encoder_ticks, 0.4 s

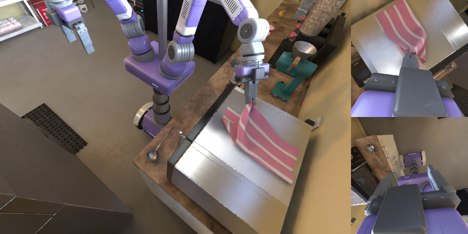R joints -39 33 -3 54 -15 104 34, 430 9 482, 0 0 -100, 0 -100 0, 94. L joints 62 -21 -5 112 4 34 -28, 190 593 401, 38 50 -78, 74 -67 -7, 2. Torso joints 361. Camera 648 576 825, -46 -29 -84, -61 79 6
1609,2426,2019,2664,1876,3235,2436,94,2748,1808,1988,3318,2090,2431,1735,2,361

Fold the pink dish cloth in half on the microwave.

1609,2427,2019,2663,1876,3235,2436,94,2712,1765,1963,3499,2127,2274,1734,5,361
